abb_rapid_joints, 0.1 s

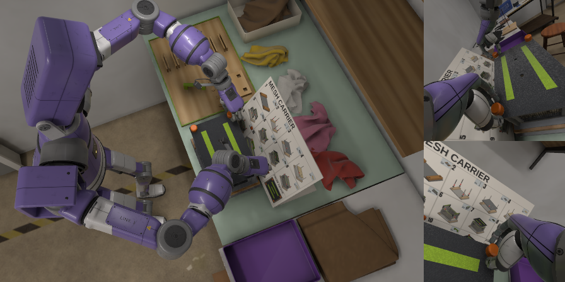R joints 91 30 -96 88 42 -60 71, 575 -77 187, 0 -1 -100, 100 4 0, 28, tips 14 25 124, 24 68 125, 6 68 126, -11 42 61. L joints 88 51 -92 93 88 -40 -17, 508 155 189, -1 1 -100, -58 82 1, 28, tips 15 -25 124, 24 -68 125, 6 -68 125, -10 -40 62. Torso joints 505. Base. Camera 454 -413 1414, -2 35 -94, 100 -8 -5
T_ROB_R: MoveAbsJ [91.4,29.8,-96.4,88.0,42.0,-60.5,71.4], vmax, fine, tool0;
T_ROB_R: g_MoveTo 28.2;
T_ROB_R: Set_thumb [14.1,24.6,124.5];
T_ROB_R: Set_index [23.9,67.6,125.2];
T_ROB_R: Set_middle [5.8,68.1,125.6];
T_ROB_R: Set_ring [-10.7,42.0,60.8];
T_ROB_L: MoveAbsJ [88.3,51.2,-91.7,93.2,88.4,-40.4,-16.8], vmax, fine, tool0;
T_ROB_L: g_MoveTo 28.2;
T_ROB_L: Set_thumb [15.1,-24.9,124.3];
T_ROB_L: Set_index [24.3,-68.2,125.4];
T_ROB_L: Set_middle [6.2,-68.0,125.2];
T_ROB_L: Set_ring [-9.9,-40.2,62.5];
Set_torso [504.6];
Set_base [0.0,0.0,0.0];

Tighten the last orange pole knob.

T_ROB_R: MoveAbsJ [94.7,33.3,-100.1,85.3,57.2,-43.0,41.9], vmax, fine, tool0;
T_ROB_R: g_MoveTo 28.1;
T_ROB_R: Set_thumb [14.6,25.7,124.5];
T_ROB_R: Set_index [23.9,67.8,125.2];
T_ROB_R: Set_middle [5.8,68.0,125.5];
T_ROB_R: Set_ring [-9.7,40.8,64.5];
T_ROB_L: MoveAbsJ [87.4,52.6,-91.6,101.1,63.8,-41.6,19.9], vmax, fine, tool0;
T_ROB_L: Set_thumb [15.4,-24.9,124.3];
T_ROB_L: Set_index [24.3,-67.4,125.4];
T_ROB_L: Set_middle [6.2,-68.1,125.2];
T_ROB_L: Set_ring [-9.9,-40.5,65.3];
Set_torso [503.5];
Set_base [-0.2,0.0,0.0];
